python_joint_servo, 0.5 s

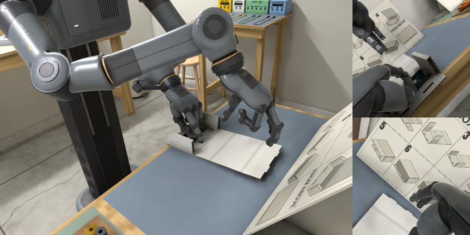R joints 49 15 -40 78 23 -83 45, 667 -21 94, -13 -1 -99, 99 6 -13, 96, tips 17 -10 123, 29 104 124, 6 103 125, -13 40 67. L joints 19 31 -66 112 -18 -69 72, 483 -9 -4, 23 -4 -97, -96 16 -24, 0, tips 35 -77 95, 30 -110 121, 6 -40 64, -13 -37 60. Torso joints 691. Base. Camera 884 -459 418, -60 61 -52, 74 66 -8
right.servo_j([0.853, 0.265, -0.700, 1.369, 0.396, -1.446, 0.780])
right.gripper.move(0.096)
right.move_thumb(0.017, -0.010, 0.123)
right.move_index(0.029, 0.104, 0.124)
right.move_middle(0.006, 0.103, 0.125)
right.move_ring(-0.013, 0.040, 0.067)
left.servo_j([0.338, 0.534, -1.148, 1.947, -0.307, -1.200, 1.256])
left.gripper.move(0.000)
left.move_thumb(0.035, -0.077, 0.095)
left.move_index(0.030, -0.110, 0.121)
left.move_middle(0.006, -0.040, 0.064)
left.move_ring(-0.013, -0.037, 0.060)
torso.move(0.691)
base.move(0.000, 0.000, 0.000)

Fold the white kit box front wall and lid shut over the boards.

right.servo_j([1.020, 0.175, -0.786, 0.950, 0.570, -1.286, 0.718])
right.gripper.move(0.082)
right.move_thumb(0.017, -0.002, 0.123)
right.move_index(0.028, 0.098, 0.125)
right.move_middle(0.006, 0.095, 0.125)
left.servo_j([0.344, 0.529, -1.147, 1.938, -0.274, -1.211, 1.242])
left.move_index(0.029, -0.100, 0.124)
left.move_middle(0.006, -0.040, 0.065)
